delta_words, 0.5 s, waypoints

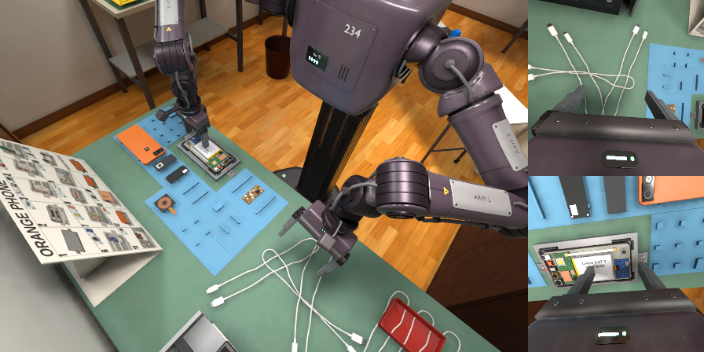R -184 675 598, 1 100 0, -72 1 70, 80. L 121 594 195, -38 91 -18, -70 -15 70, 110. Base. Camera 719, 5 83 55, 100 -6 0

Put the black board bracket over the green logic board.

R left 20 up 10 near 50 cw 31 L right 0 tipaway 0 B500500500
